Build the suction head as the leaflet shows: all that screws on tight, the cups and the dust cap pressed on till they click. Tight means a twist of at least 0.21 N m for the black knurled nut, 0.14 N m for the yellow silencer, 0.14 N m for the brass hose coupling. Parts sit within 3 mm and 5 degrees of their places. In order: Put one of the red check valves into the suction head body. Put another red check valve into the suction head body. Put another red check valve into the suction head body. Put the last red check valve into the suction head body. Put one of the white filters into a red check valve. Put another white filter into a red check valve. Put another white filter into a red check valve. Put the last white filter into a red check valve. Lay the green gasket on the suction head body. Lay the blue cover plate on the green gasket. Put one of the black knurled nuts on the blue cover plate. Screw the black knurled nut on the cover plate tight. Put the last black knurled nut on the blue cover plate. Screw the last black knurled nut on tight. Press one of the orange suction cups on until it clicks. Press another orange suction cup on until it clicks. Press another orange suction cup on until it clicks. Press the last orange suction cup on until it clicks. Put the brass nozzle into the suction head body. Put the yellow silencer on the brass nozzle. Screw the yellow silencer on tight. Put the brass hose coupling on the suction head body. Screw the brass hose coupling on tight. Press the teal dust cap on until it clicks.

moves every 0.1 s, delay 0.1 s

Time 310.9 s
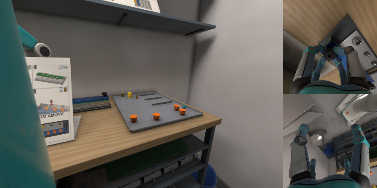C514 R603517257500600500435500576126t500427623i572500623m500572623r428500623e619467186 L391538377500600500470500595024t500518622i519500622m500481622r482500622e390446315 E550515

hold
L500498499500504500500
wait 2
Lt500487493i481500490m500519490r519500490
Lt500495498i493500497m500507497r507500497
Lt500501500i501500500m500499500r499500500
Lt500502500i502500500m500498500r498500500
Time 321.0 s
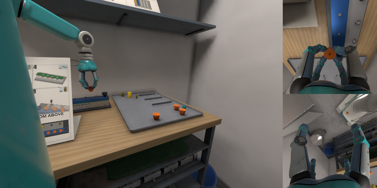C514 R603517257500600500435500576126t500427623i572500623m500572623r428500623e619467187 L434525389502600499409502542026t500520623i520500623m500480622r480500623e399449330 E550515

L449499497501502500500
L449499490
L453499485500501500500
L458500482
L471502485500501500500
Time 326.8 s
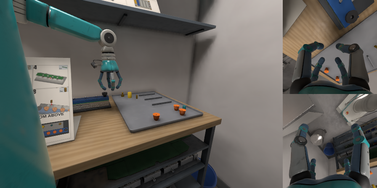C514 R603517257500600500435500576126t500427623i572500623m500572623r428500623e619467187 L468525383500600499455501589045t500529623i530500623m500471623r470500623e409455340 E550515

L549499484501514500500r498500500e529507518
L549499482500514500500e532505517
L548498481500513500500
L547498478500513500500
L546499476500514499500
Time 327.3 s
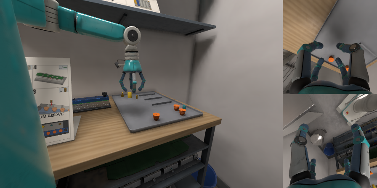C514 R603517257500600500435500576126t500427623i572500623m500572623r428500623e619467187 L495525374500600500479500598050t500531623i531500623m500468623r468500623e425459350 E550515

L544506476500514499500
L540515476500513500500
L532525480500512500500
L522532485500511500500
L511527492500509500500e514510502
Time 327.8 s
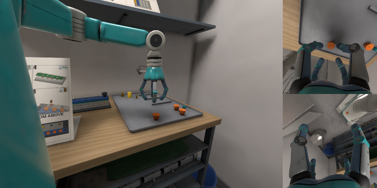C514 R603517257500600500435500576126t500427623i572500623m500572623r428500623e619467187 L516534362500600500504500600050t500531623i531500623m500468623r468500623e444465356 E550515

L504517497500506500500
L500507499
L499501499
hold
hold
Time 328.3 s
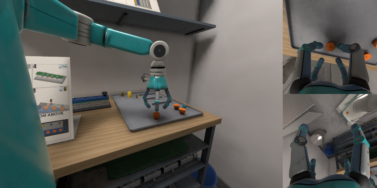C514 R603516257500600500435500576126t500427623i572500623m500572623r428500623e619466187 L519541361500600500511500599050t500531623i531500623m500468623r468500623e449468357 E550515

L500504500i499500500m500501500r501500500
L499510500t500496499i493500498m500506498r507500498
L499514500t500498500i497500500m500502500r503500500
L500514500i497500500m500502500r503500500
L500511500t500496499i494500498m500506499r506500498
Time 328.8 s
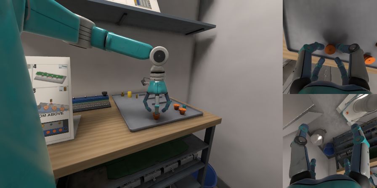C514 R603516257500600500435500576126t500427623i572500623m500572623r428500623e619466187 L519546361500600500511500599045t500529622i528500622m500471622r472500622e449470357 E550515

L499508500t500500501i499500500m500500501r501500500
L499504500t500497499i495500499m500505499r505500499
Lt500501501i504500502m500498501r497500502
hold
Lt500498501i498500501m500502501r501500501
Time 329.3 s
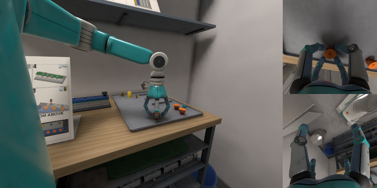C514 R603516257500600500435500576126t500427623i572500623m500572623r428500623e619466187 L519550361500600500511500599040t500527623i525500623m500474622r475500623e450473357 E550515

Lt500489500i488500500m500511500r512500500
Lt500488500m500511500
Lt500493500i497500500m500507500r506500500
Lt500498498i495500497m500504498r505500497
Lt500496497i491500495m500507496r508500495
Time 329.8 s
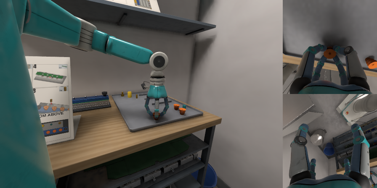C514 R603516257500600500435500576126t500427623i572500623m500572623r428500623e619466187 L519550361500600500511500599028t500520624i521500624m500479624r480500624e450473357 E550515

Lt500496497
L499494499i493500497m500506497
L499488499r507500497
L500478499
L500471499
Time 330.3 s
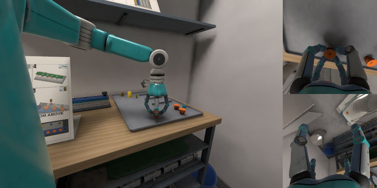C514 R603516257500600500435500576126t500427623i572500623m500572623r428500623e619466187 L519547361500600500511500599027t500520623i520500623m500480622r480500623e450472357 E550515

L499474499
L499481500
L499490500
hold
hold
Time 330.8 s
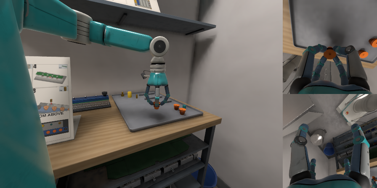C514 R603516257500600500435500576126t500427623i572500623m500572623r428500623e619466187 L519537361500600500511500599027t500520623i520500623m500480622r480500623e448467357 E550515

L496488500500497500500
L490477502500494499500
L477472506500490499500
L463473510500487500500
L454480515500485500500e459482489
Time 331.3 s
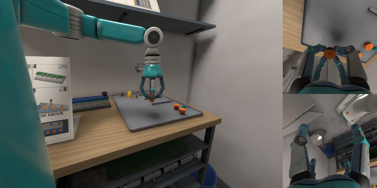C514 R603516257500600500435500576126t500427623i572500623m500572623r428500623e619466187 L512529363500600500500500600027t500520623i520500623m500480622r480500623e442464356 E550515

L450488517500485500500
L450494519500485500500
L449498521500485500500
L449499521500485500500
L449498520500484500500
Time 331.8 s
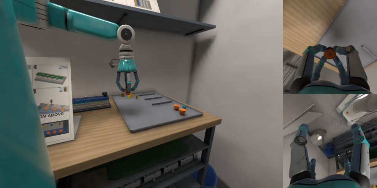C514 R603517257500600500435500576126t500427623i572500623m500572623r428500623e619467187 L485525374501600500471500596027t500520623i520500623m500480622r480500623e420457348 E550515

L449498520500485500500
L450498520500485500500
L449498518500485500500
L448499516500485500500
L446499514500485500500
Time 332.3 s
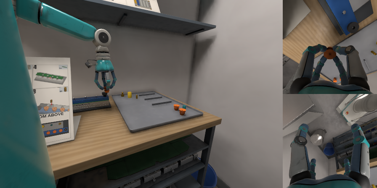C514 R603517257500600500435500576126t500427623i572500623m500572623r428500623e619467187 L456525384501600500444500583027t500520623i520500623m500480622r480500623e405453337 E550515

L446498511500485500500
L446498507500484500500
L447498503500484500500
L448499499500486500500
L452500497500487500500e488496484
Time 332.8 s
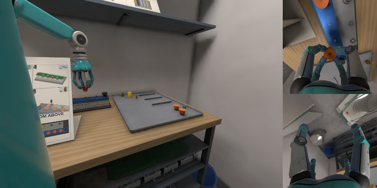C514 R603517257500600500435500576126t500427623i572500623m500572623r428500623e619467187 L427525388501600500423501563027t500520623i520500623m500480622r480500623e397448327 E550515

L466503497500490500500
L481505497500494500500
L491503498
L497500499500499500500
Li493501497r506501498
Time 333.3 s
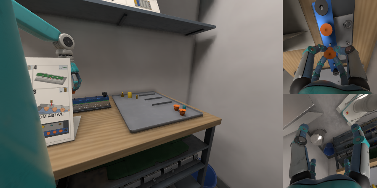C514 R603517257500600500435500576126t500427623i572500623m500572623r428500623e619467187 L414527387501600501415501553027t500520623i520500623m500480622r480500623e394447322 E550515

hold
L500499499t500494498i490501496m500508497r509501497
L500505500t500489495i483501492m500515493r517501492
L500512500t500485492i478501488m500521489r522501488
L500513500i478501488r522501488
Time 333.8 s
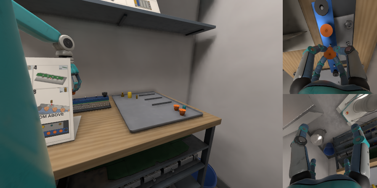C514 R603517257500600500435500576126t500427623i572500623m500572623r428500623e619467187 L414530387502600501415501552025t500519622i519500623m500481622r481500623e394447322 E550515

L500510500i478501488r522501488
L500508499i478501488m500520489r521501489
L500508499i478501488r521501488
L500508499i479501488r521501488
L500507500
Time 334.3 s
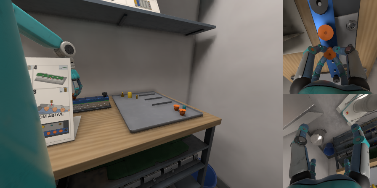C514 R603517257500600500435500576126t500427623i572500623m500572623r428500623e619467187 L414536387501600501415501552024t500519622i518500622m500481622r481500622e395448325 E550515

L500506499
L500508499i479501489r521501489
hold
L500507499
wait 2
L500505499
L500503499
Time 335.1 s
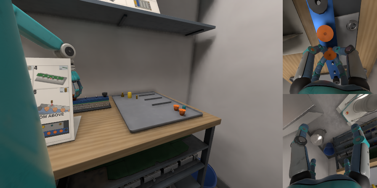C514 R603517257500600500435500576126t500427623i572500623m500572623r428500623e619467187 L414537388501600502415500552023t500519621i518500621m500482621r481500622e395449326 E550515

L500501499
L500499499
L500498499
L500497499
hold
L500497499
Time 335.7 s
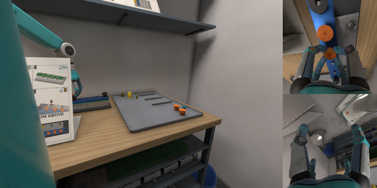C514 R603517257500600500435500576126t500427623i572500623m500572623r428500623e619467187 L414537387501600501415501552024t500519622i518500622m500481621r481500622e395449325 E550515

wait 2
Lt500493497i489500495m500511495r512500495
L500498499t500500499i499500500m500501500r501500500
Lt500501500i501500500m500499500r499500500
L500498499t500502500i502500500m500498500r498500500
Lt500503500i503500500m500497500r497500500
Lt500503500i504500500m500496500r497500500
Lm500497500
Lt500502500i504500500m500497500r497500500
L499497500t500502501m500497501r497500500
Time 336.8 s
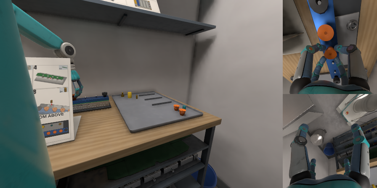C514 R603517257500600500435500576126t500427623i572500623m500572623r428500623e619467187 L414536387502600501415501552034t500524622i523500622m500477622r476500623e395448325 E550515

L499490500t500503501i503500501m500497501r497500500
L501481500500501500500
L508475501500505500500
L518475503500510500500i501500500m500499500
L531483506500513500500
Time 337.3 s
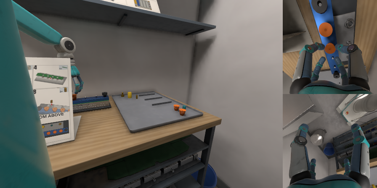C514 R603517257500600500435500576126t500427623i572500623m500572623r428500623e619467187 L416530387502600501417501555040t500527623i527500623m500473623r473500623e395447323 E550515

L542492507500514500500
L549496506500516500500
L552498504500517500500
L554499502500517500500
L554498500500516500500
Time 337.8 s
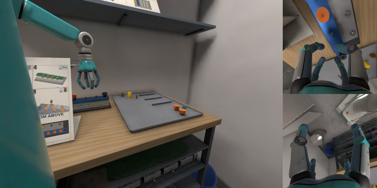C514 R603517257500600500435500576126t500427623i572500623m500572623r428500623e619467187 L439525391502600500435501576041t500527623i527500623m500473623r473500623e400451332 E550515

L553498497501516500500
L553498495501517500500t500502500i502500500m500498500r498500500
L553498493500517500500
L553499491500517500500
L553499490500517500500e532507518
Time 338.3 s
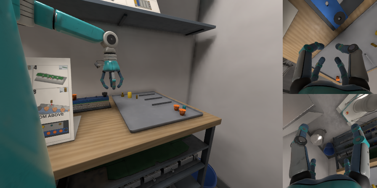C514 R603517257500600500435500576126t500427623i572500623m500572623r428500623e619467187 L468525389501600500463501593044t500529623i529500623m500472623r472500623e413457344 E550515

L553498489500517500500
L552497489501516500500
L552498488501516500500t500502500i502500500m500497500r497500500
L552498487500517500500
L552498487500517500500t500502500i502500500r498500500
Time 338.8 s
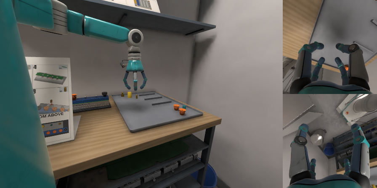C514 R603517257500600500435500576126t500427623i572500623m500572623r428500623e619467187 L498525384500600500494500600046t500530623i530500623m500470623r470500623e433461353 E550515

L552498487500517500500
L551499487500517500500
L552499488500516500500e549505500
L552499488500516500500e549504496
L550505489500517499500e548507493
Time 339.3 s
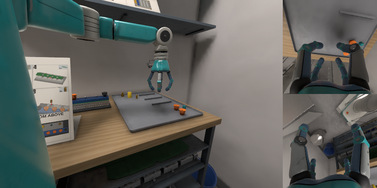C514 R603517257500600500435500576126t500427623i572500623m500572623r428500623e619467187 L527525377500600499526501596050t500532623i531500623m500468623r468500623e458465356 E550515

L547514491500517499500e548515491
L539524494501516500500e542519489
L528532496501514500500e531519489
L515529497500511500500
L506518499500507499500
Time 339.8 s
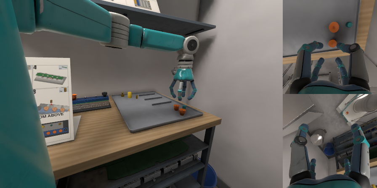C514 R603517257500600500435500576126t500427623i572500623m500572623r428500623e619467187 L550536374499600500554501584050t500532623i532500623m500468623r468500623e482473351 E550515

L500509499
hold
hold
hold
L499504500t500498500i497500500m500502500r502500500
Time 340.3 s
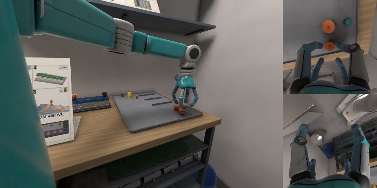C514 R603517257500600500435500576126t500427623i572500623m500572623r428500623e619467187 L552542373500600499559500580050t500532623i532500623m500468623r468500623e484476350 E550515

L499510501t500495499i492500498m500507499r507500499
L499514501t500499500i498500500m500501500r501500500
L499514500t500495499i494500499m500506499r506500499
L499512500t500501500i501500500m500499500r499500500
L499508500t500497499i496500499m500505499r505500499
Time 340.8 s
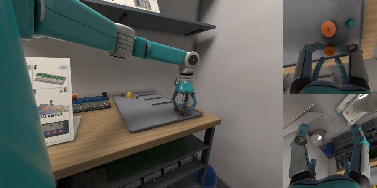C514 R603517257500600500435500576126t500427623i572500623m500572623r428500623e619467187 L552548374500600499559501580041t500527623i526500623m500473622r473500622e485480350 E550515

L499504499t500501501i503500501m500499501r498500501
L500501499
Li503500501
Lr499500500
Lt500495500i496500500m500504500r505500500
Lt500487500i488500500m500512500r512500500
